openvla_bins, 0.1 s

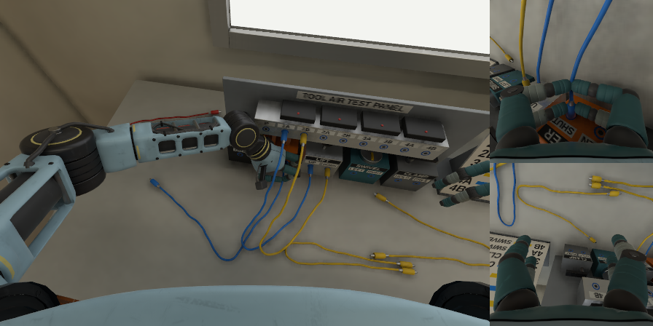R 448 57 459, 0 51 86, -100 0 0, 112, tips 19 -66 131, 19 66 131, -19 66 131, -19 -66 131. L 113 36 655, 56 48 68, -81 15 57, 0, tips 19 7 107, 19 -7 107, -19 -12 108, -19 12 107. Base. Head 0 60. Camera 617, 0 -50 -86

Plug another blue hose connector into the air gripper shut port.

128 128 128 128 128 128 255 128 128 128 128 128 128 128 128 128 128 128 128 121 126 124 128 128 128 21 128 135 130 128 118 131 128 120 131 128 135 131 128 128 128 128 128
